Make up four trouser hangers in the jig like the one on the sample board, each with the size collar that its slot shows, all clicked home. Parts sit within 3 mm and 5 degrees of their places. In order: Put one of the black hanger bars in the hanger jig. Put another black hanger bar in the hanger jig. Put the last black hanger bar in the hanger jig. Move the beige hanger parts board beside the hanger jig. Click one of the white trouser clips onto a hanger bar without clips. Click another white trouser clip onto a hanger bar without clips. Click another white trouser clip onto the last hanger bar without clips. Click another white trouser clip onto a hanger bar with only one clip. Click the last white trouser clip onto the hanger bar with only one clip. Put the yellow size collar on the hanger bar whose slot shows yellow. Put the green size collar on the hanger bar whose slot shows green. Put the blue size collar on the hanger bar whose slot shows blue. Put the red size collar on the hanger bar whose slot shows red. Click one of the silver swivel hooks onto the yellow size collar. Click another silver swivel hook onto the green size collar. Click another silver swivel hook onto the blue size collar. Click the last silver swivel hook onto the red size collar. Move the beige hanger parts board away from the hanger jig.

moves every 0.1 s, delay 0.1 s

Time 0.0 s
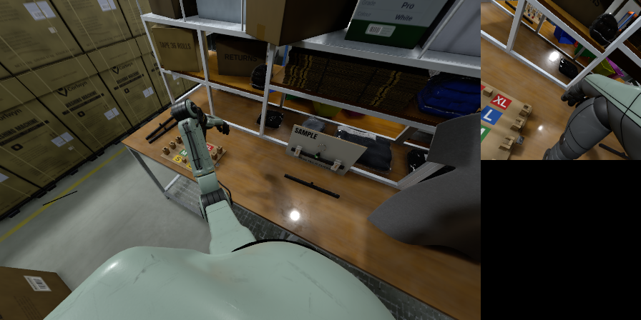C551 R463648405503600500560498580115t519487648i527625649m505626650r484626645e476640312 E536551

hold
E492499
E471498
E441496
E409494
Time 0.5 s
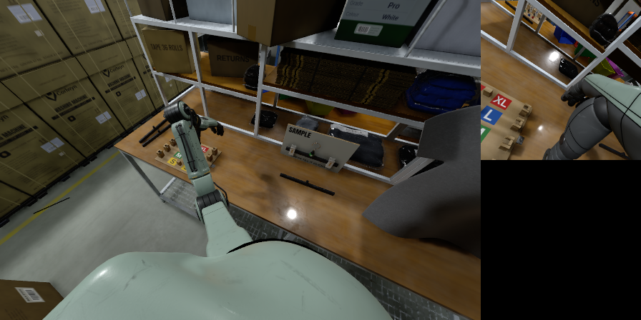C550 R445648400503600500551498586115t519487648i527625649m505626650r484626645e468640309 E530551

E381492
E362491
E351490
E351490
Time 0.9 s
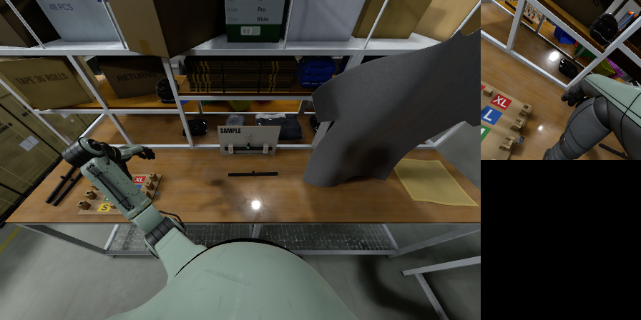C548 R363648345502600502496498600115t519487648i527625649m505626650r484626645e432641282 E497548

E362490
E382492
E411494
E445496
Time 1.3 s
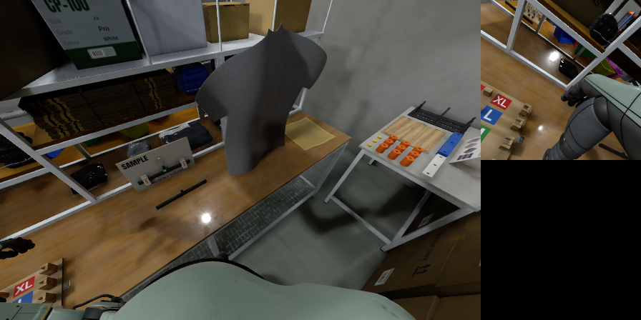C546 R324649258501600502444498583115t519487648i527625649m505626650r484626645e416642240 E465546

hold
hold
hold
hold
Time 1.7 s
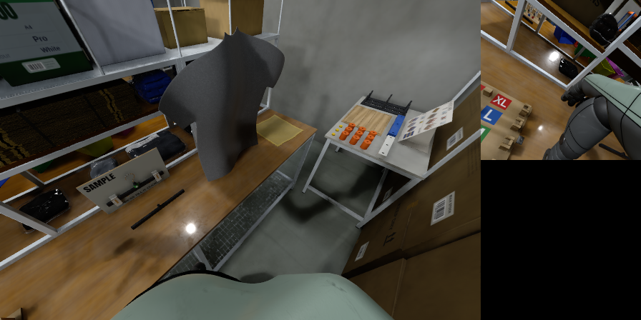C546 R323649242501600503437498578115t519487648i527625649m505626650r484626645e416642232 E460546

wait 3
R500503500e500503500
R500510500e500510500
R500518500e500517500
R500523500e501522500
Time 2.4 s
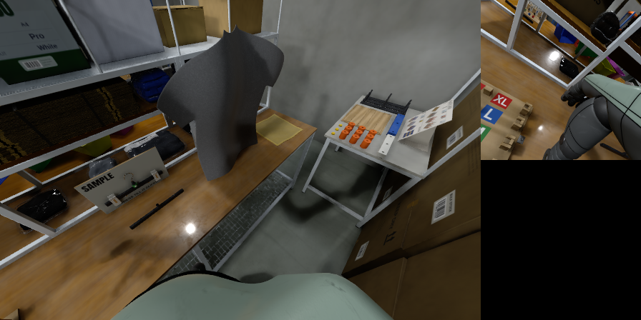C546 R323650242501600503437498578115t519487648i527625649m505626650r484626645e416642232 E460546

R500526500e502523500
R500522500e501521500
R501519500e500520500
R501519500e500520500
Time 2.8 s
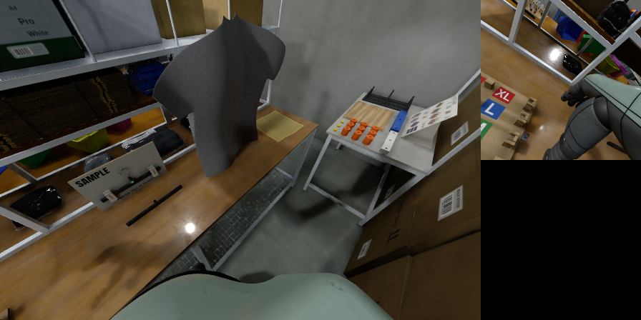C546 R323651242501600503437498578115t519487648i527625649m505626650r484626645e417642232 E460546

R500520500e500520500
R500519500e500520500
R500516500e498518500
R500509500e497513500
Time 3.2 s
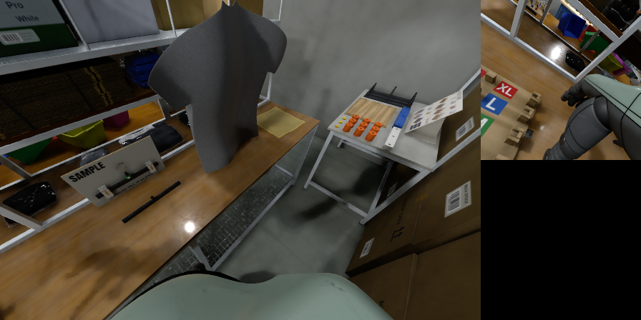C546 R323650242501600503437498578115t519487648i527625649m505626650r484626645e416642232 E460546

hold
hold
hold
hold
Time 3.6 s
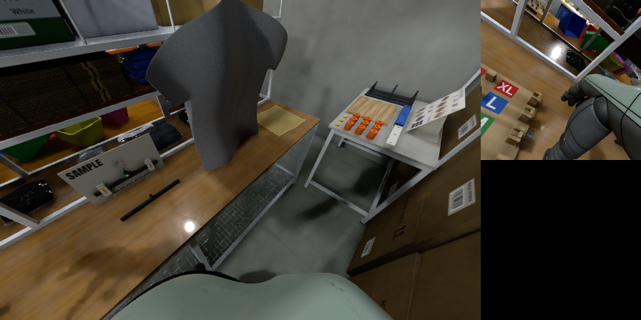C546 R323649242501600502437498578115t519487648i527625649m505626650r484626645e416642232 E460546

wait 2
Ri501500500r500490501
Ri502500500m502500500r500456495
Ri503500500r502427464
Rm503500500r503439441
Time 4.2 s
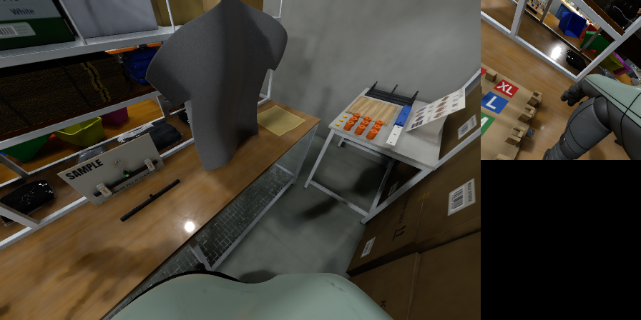C546 R323649242501600502437498578115t519487648i529625649m507626650r484577637e416642232 E460546

Rr503471447
Rm501500500r501495473
Rr500500490
Rr500500495
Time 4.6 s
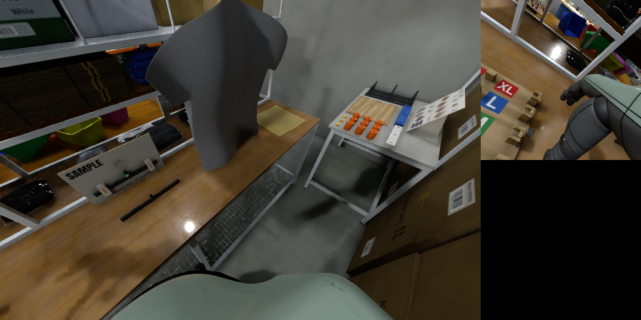C546 R323649242501600503437498578115t519487647i530625649m508626650r486548583e416642232 E460546

R503499505t500503501i500494501m500497500
R508497514t500507501i500491501m500493500r500500498
R514496524t500510501i500489500m500490500
R518498532t500510500i500490500m500489500
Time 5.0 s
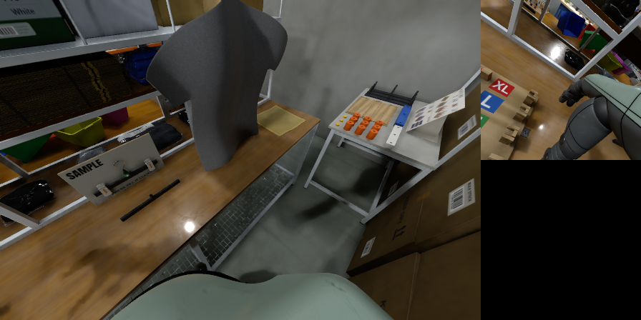C546 R326648248500600503437498578104t520494649i530615650m508619650r486548580e418644235 E460546

R522501538500499500500t500510500i500490500m500489500
R525502541t500510500i500490500m500490500
R526503543500499499500t500511500i500489500m500490500
R526504544500499499500t500511500i500489500m500489500
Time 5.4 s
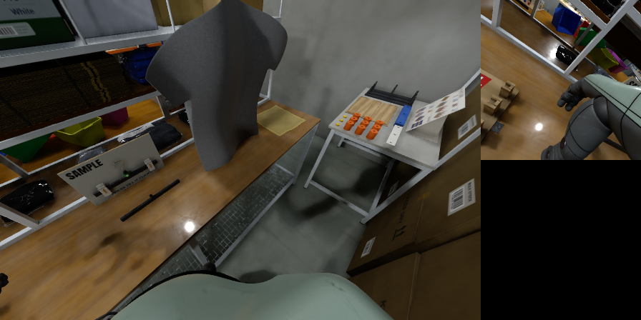C546 R337649266500600502436498577078t520507649i530602650m508605650r486548580e424650245 E460546

R526504545500498500500t500511500i500489500m500489500
R526504546t500510500i500489500m500489500
R526504546500499499500t500510500i500489500m500489500
R524503546500498499500t500509500i500489500m500489500
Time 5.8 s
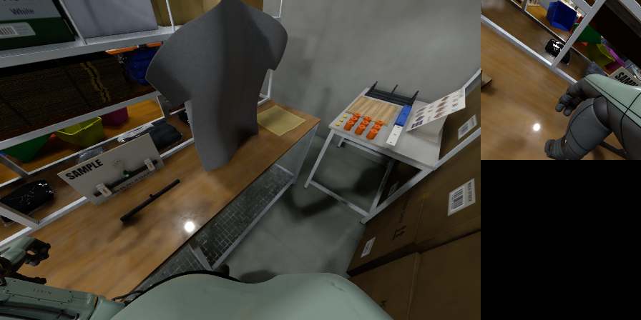C546 R349651286500600502434499575050t520520649i530587650m508591650r486548580e432655255 E460546

R522504545t500509500i500490500m500489500
R522506545501499500500t500510500i500494500m500489500
R524507544501498500500t500510500i500496500m500495500
R525506543t500502499i500497499m500498499
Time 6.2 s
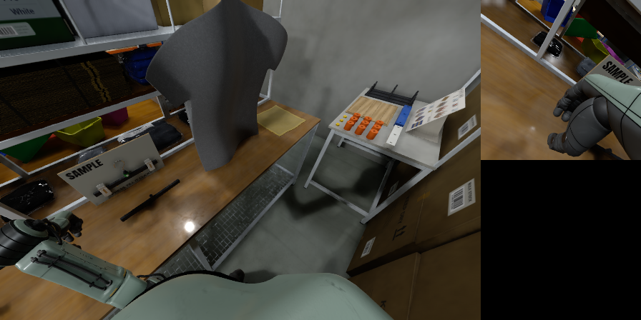C546 R359653306500600502431498573027t520532649i530578650m508578650r486548580e439658265 E460546

R525507544500499500500t501512497i500492498m500493498r500500498
R525508546500498500500t500502500i501500500m500498500r500500501
R525508547t500504500i500499500m500499500r500500499
R525509545500499500500t501511497i499496499m499496498r500501497
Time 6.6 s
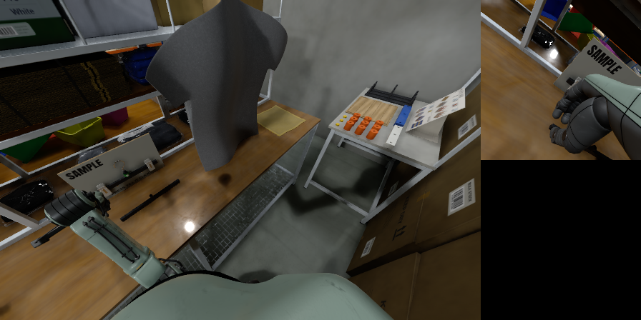C546 R371656326500600502430499571019t520537648i531575650m508575649r486548579e446659274 E460546

R524509543t500498501i500502501m500501501r500500501
R523510543501498500500r500500502
R522510543t499492502i501505501
R522512543
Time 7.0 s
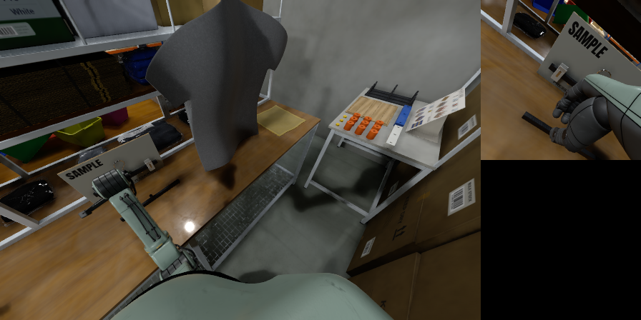C546 R381661346500600502428499569021t520536649i531576650m508576650r486549580e453658282 E460546

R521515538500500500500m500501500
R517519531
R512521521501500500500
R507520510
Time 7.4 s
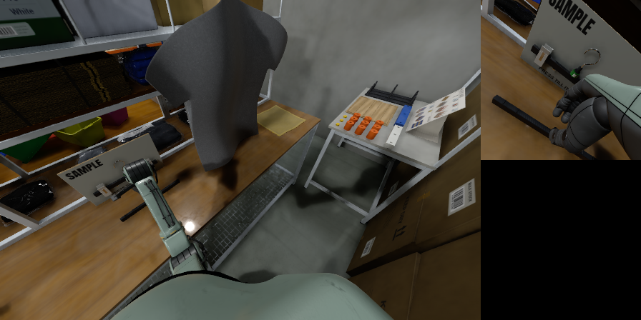C546 R389669359501600502427499569022t520536648i531577650m508577650r486549580e458658286 E460546

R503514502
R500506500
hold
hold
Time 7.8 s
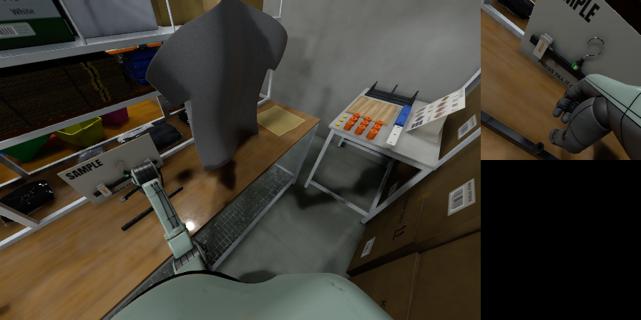C546 R390673361500600502428499569022t520535649i531577650m508577650r486549580e459659285 E460546

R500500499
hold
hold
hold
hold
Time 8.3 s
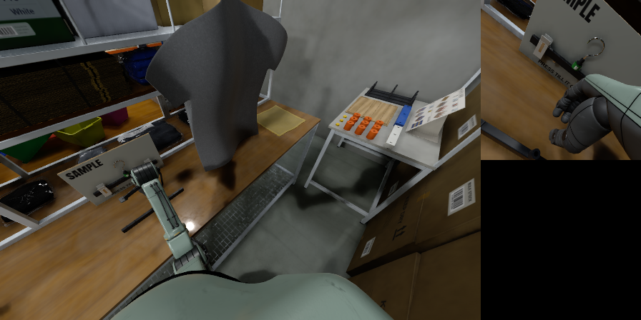C546 R390673360500600503428499569022t520535649i531577650m508577650r486549580e459660285 E460546

R503493494t500496500i500503500m500504500
R508487486i500504500
R516491477500501500500
R521498473
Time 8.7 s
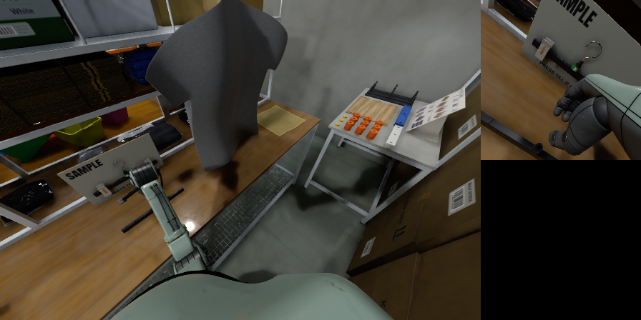C546 R394669354500600503428498569030t520532649i531580650m508581650r486549580e461662281 E460546

R518506477
R511511486
R504509494
hold
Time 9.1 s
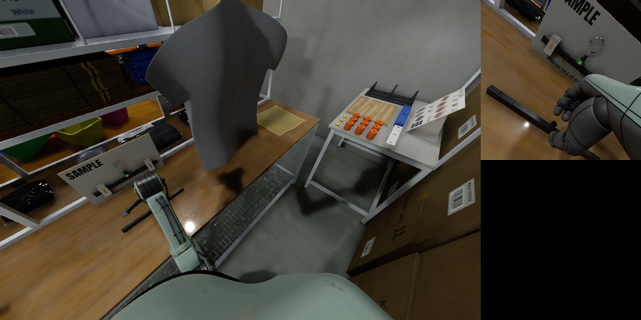C546 R399672347500600503428498570030t519532649i531581650m508581650r486549580e466665275 E460546

R500500500
R501500500500501500500
hold
hold
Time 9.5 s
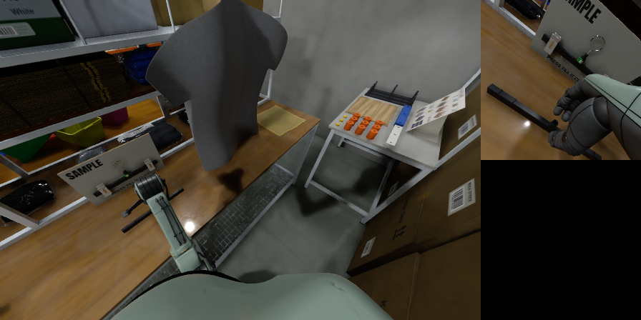C546 R399672347500600503429498570030t519532649i531581650m508581650r486549580e466666275 E460546

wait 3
R499500501
hold
R500500500
hold
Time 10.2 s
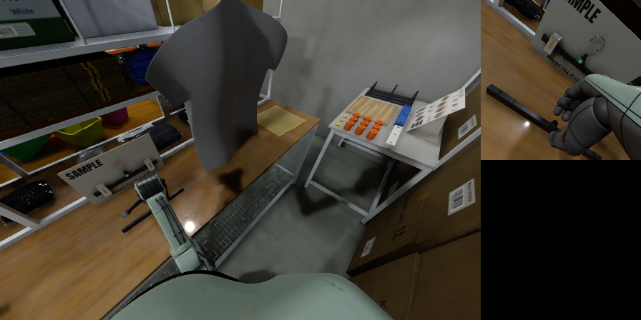C546 R399672348500600503429498570030t519532649i531581650m508581650r486549580e466665275 E460546

hold
R498508501t500504500i500496500m500496500
R496517502t500506500i500495500m500494500
R496521501i500495500m500494500
R498519501t500504500i500494500m500494500
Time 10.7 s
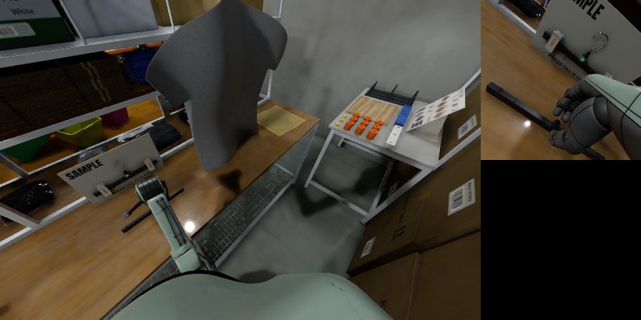C546 R398677348501600503429499570022t520536649i531577650m508576650r486549580e467666273 E460546

R500512500t500504500i500494500m500494500
R500504500i500494500m500494500
Rt500504500i500494500m500494500
Rt500504500i500494500m500494500
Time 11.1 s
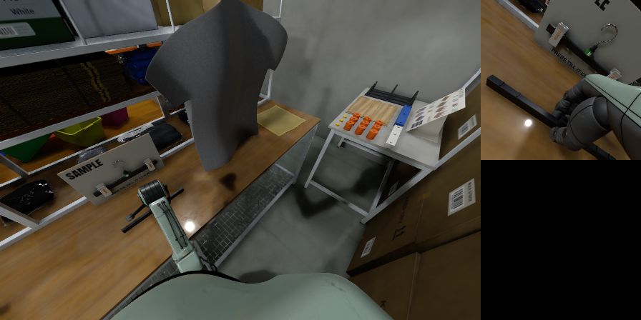C546 R397682348500600503429498570011t520540649i531570650m508569650r486549580e468667272 E460546

Rt500499500i499494500m500499499
Rt500505499i499497499m500497498r500500499
Rt501513496i498495498m499494497r500500497
Rt502521493i498493496m499491496r500500496
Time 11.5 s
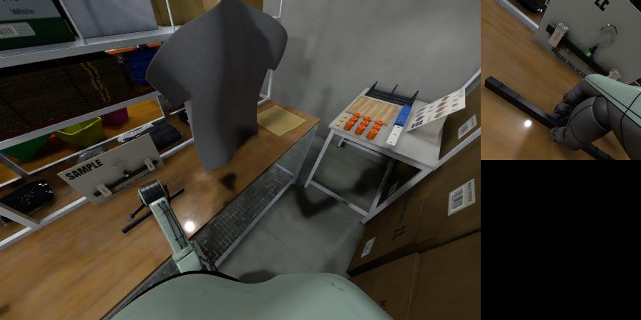C546 R397681348500600503429498570009t519539649i531566651m508567650r486549579e468667272 E460546

Rt502521493i498492496 E501500
Rt502521493i498490496m499490495r500500497 E513499
Rt502520494r500500497 E536498
Rr500500497 E566496
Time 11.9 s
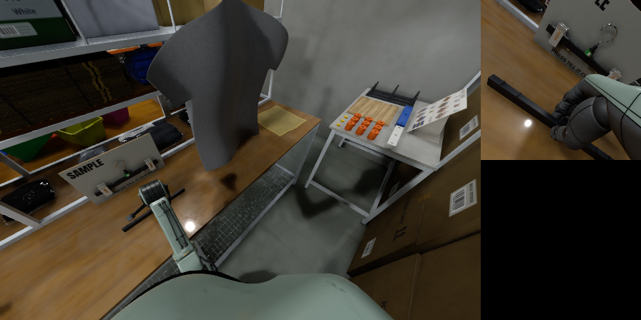C545 R401682351500600503431498572007t519541648i530567650m508567650r486549575e469667273 E462546

Rm500490496r500501497 E596494
Rr500501497 E622492
E642491
Rr500501497 E655490
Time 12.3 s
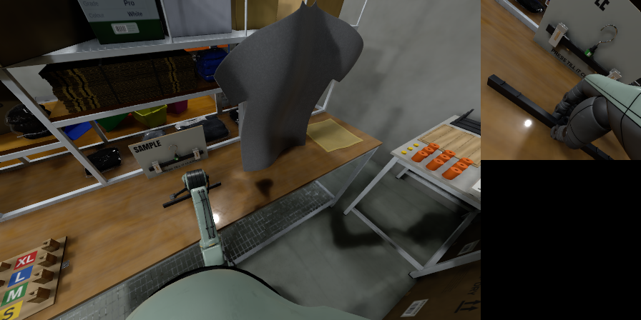C544 R459682380502600502467498595007t520541649i530567650m509567650r486550571e488667281 E486544

E659490
E656490
Rr500501498 E644490
E624492
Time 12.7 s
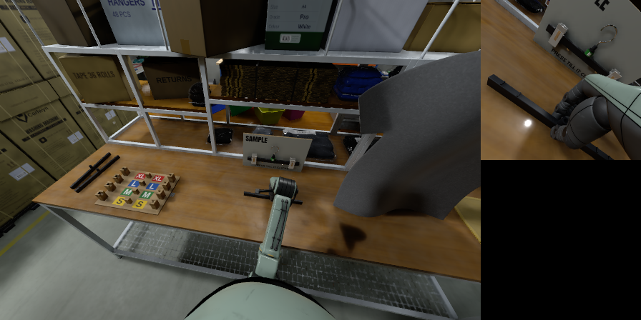C541 R563683370503600501536498593007t520541649i530567650m509567650r486551568e521668275 E526542

E598493
E567496
hold
hold
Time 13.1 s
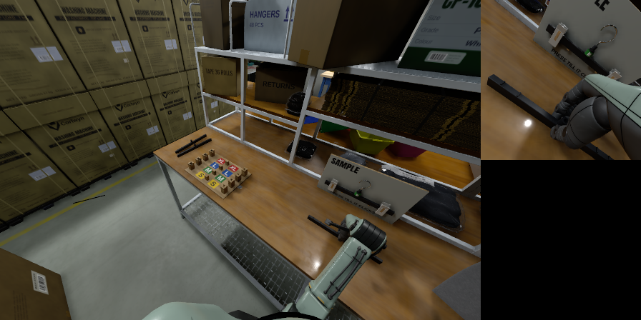C540 R613683332503600500570498571007t520541649i530567650m509567650r486551567e536669262 E550540

hold
hold
hold
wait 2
R499489500
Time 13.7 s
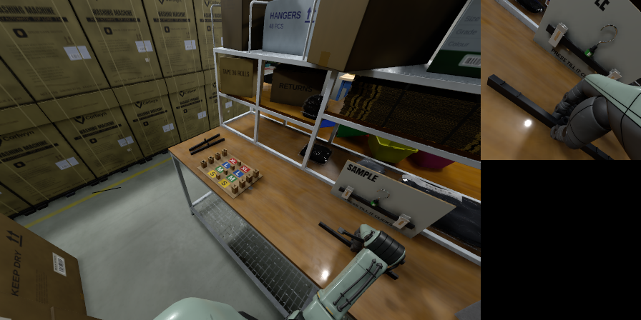C540 R616683328503600500573498569007t520541649i530567650m509567650r486551567e537669260 E552540

R497478502
R489471508
R478471515
R468475522
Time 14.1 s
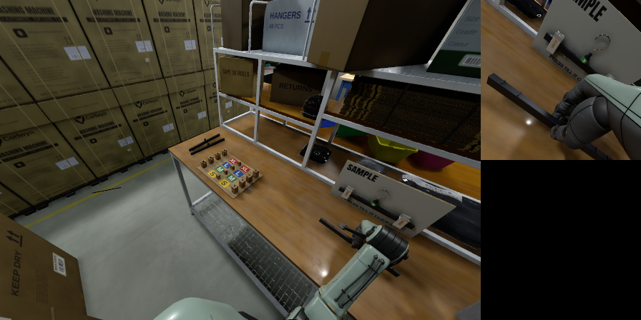C540 R612674330503600500573498569007t520541649i530567650m509567650r486551567e539667265 E552540

R460481526
R457485528
R457487528
R457488528
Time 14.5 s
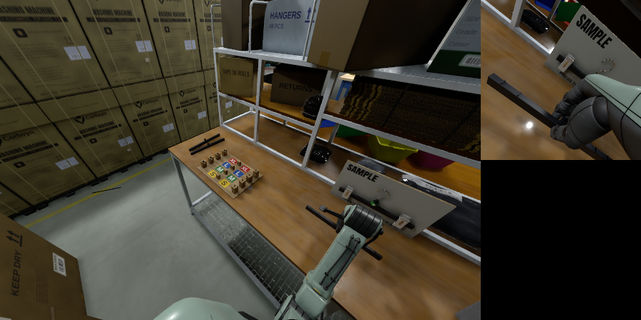C540 R595665342503600500573498568007t520541649i530567650m509567650r486551567e534667271 E552540

R457489529
R456492530
R455495531499499500500
R454497531
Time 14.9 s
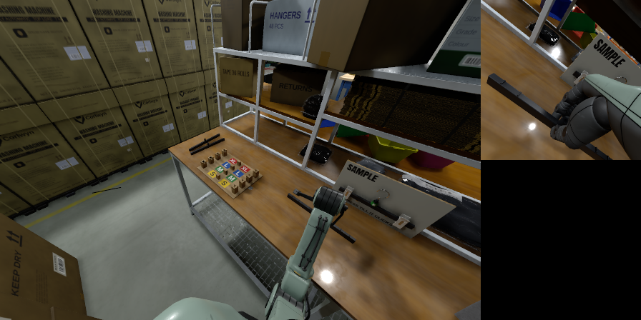C540 R575661355503600499573498569007t520541649i530567650m509567650r486551567e527665279 E552540

R454498531
R455497530
R456496529500500500500
R458495530
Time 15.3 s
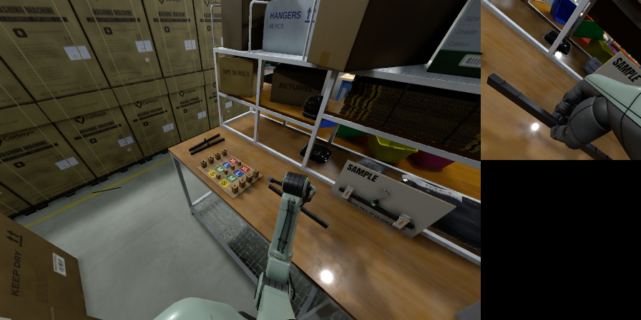C540 R555660369504600498573498569007t520541649i530567650m509567650r486551567e519663287 E552540

R458494530t501520493i499491497
R456496529
R453498528
R453496529500500500500
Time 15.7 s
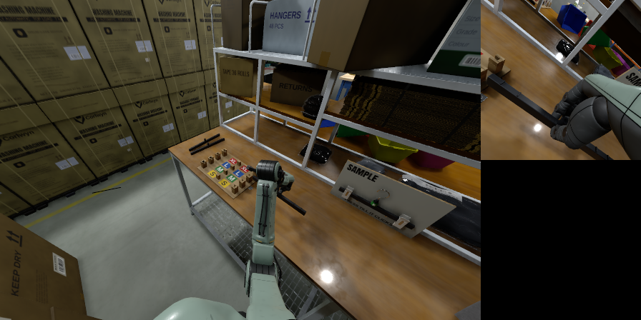C540 R536658383504600498573498569007t520542649i531567650m509567651r486551567e510658296 E552540

R455494530
R456495530
R456497530
R456499529500500500500
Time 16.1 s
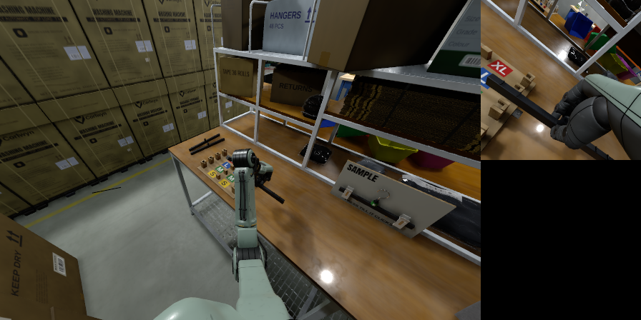C540 R515657396504600497573499569007t520542649i531567650m509567651r486551567e501651306 E552540

R457500528
R457501528
R456502529
R455502528
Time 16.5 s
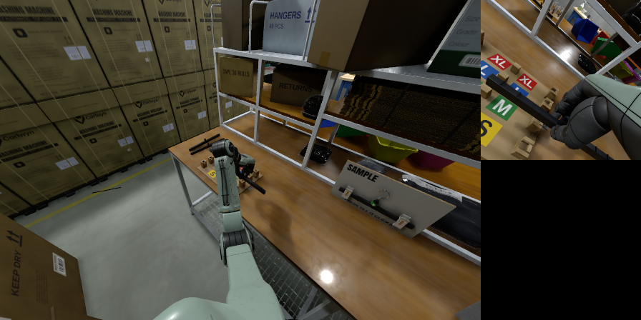C540 R496657409505600496573499568007t520542649i531567650m509567651r486551567e490641314 E552540

R455502528501499500500
R459504526
R464506524501500500500
R468508522
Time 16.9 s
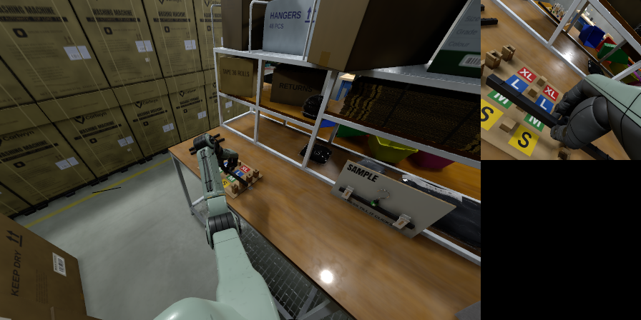C540 R477659422506600496573499569007t520542649i531567650m509567651r486551567e481628322 E552540

R472510520
R477512516
R486514509
R496514503
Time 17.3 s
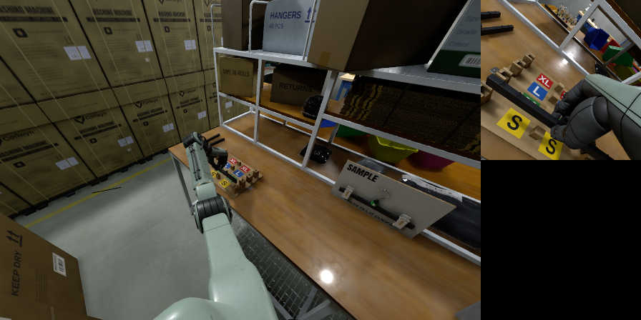C540 R465664429506600496573498569007t520542649i531567650m509567651r486551567e475617326 E552540

R501508500
hold
hold
hold
